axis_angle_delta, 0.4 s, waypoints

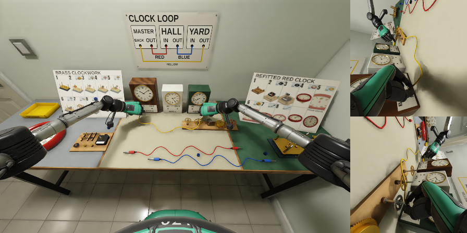R 641 -181 870, 60 0 -80, 0 100 0, 0, tips 15 37 124, 16 55 126, 6 44 74, -10 40 66, -21 39 60. L 647 228 870, 59 -2 -81, 3 100 0, 0, tips 15 -37 125, 16 -55 126, 6 -43 74, -10 -40 66, -22 -39 60. Base. Head 0 42. Camera 104 0 1389, 71 0 -71, 0 -100 0

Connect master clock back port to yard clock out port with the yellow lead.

right position: 0.8 0.0 0.0; thumb: 0.0 0.9 -0.2; index: 0.1 -1.2 -0.4; middle: 0.0 -0.1 -0.1; ring: 0.0 0.0 -0.1; little: 0.1 0.0 -0.1
left position: 0.7 0.0 -0.1; thumb: 0.1 -1.5 -0.5; index: 0.3 1.8 -0.6; middle: 0.0 0.0 -0.3; ring: 0.0 0.0 -0.3; little: 0.1 0.0 -0.3
base: 0.0 0.0 0.0
